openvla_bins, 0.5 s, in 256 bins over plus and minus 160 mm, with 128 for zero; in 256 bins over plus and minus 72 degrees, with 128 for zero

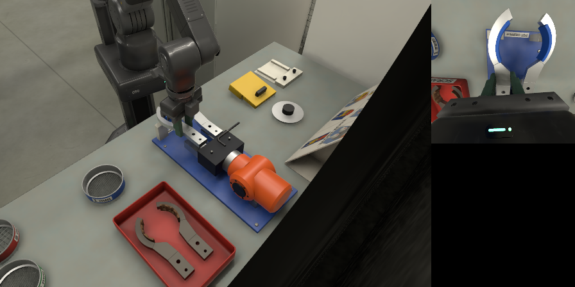R -87 -43 856, -2 65 76, 60 -60 53, 30. Base. Camera 723, 2 -65 -76

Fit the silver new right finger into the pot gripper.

127 130 128 128 128 128 52 128 128 128
